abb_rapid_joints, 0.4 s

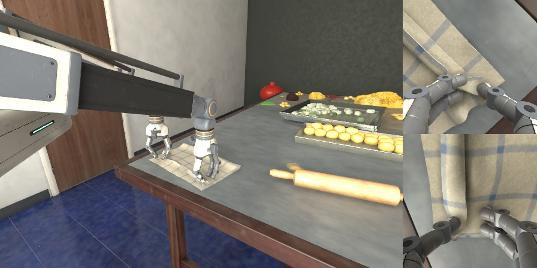R joints -46 73 265 0 -72 9, 514 307 19, 2 2 -100, 80 60 3, 23, tips 0 -20 144, 12 20 146, -12 20 146. L joints 50 67 77 0 -67 -60, 347 519 19, 0 0 -100, -98 18 0, 14, tips 0 17 145, 12 -11 145, -12 -16 146. Torso joints 710. Camera 408 -323 404, 13 93 -34, 99 -15 -3
T_ROB_R: MoveAbsJ [-45.8,73.4,265.4,0.0,-71.7,8.6], vmax, fine, tool0;
T_ROB_R: g_MoveTo 23.4;
T_ROB_R: Set_thumb [0.0,-20.4,144.5];
T_ROB_R: Set_index [11.5,20.2,146.1];
T_ROB_R: Set_middle [-11.5,20.0,146.3];
T_ROB_L: MoveAbsJ [49.6,66.8,76.8,0.1,-66.7,-60.2], vmax, fine, tool0;
T_ROB_L: g_MoveTo 14.0;
T_ROB_L: Set_thumb [0.0,17.3,144.7];
T_ROB_L: Set_index [11.5,-11.0,145.4];
T_ROB_L: Set_middle [-11.5,-16.5,146.2];
Set_torso [710.3];

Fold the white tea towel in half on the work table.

T_ROB_R: MoveAbsJ [-45.8,73.3,263.0,0.0,-71.6,8.6], vmax, fine, tool0;
T_ROB_R: g_MoveTo 43.5;
T_ROB_R: Set_thumb [0.0,-34.9,144.8];
T_ROB_R: Set_index [11.5,26.6,146.3];
T_ROB_R: Set_middle [-11.5,26.0,146.2];
T_ROB_L: MoveAbsJ [50.7,66.6,74.2,0.1,-66.5,-61.2], vmax, fine, tool0;
T_ROB_L: g_MoveTo 32.9;
T_ROB_L: Set_thumb [0.0,25.9,145.8];
T_ROB_L: Set_index [11.5,-25.8,146.7];
T_ROB_L: Set_middle [-11.5,-21.8,146.6];
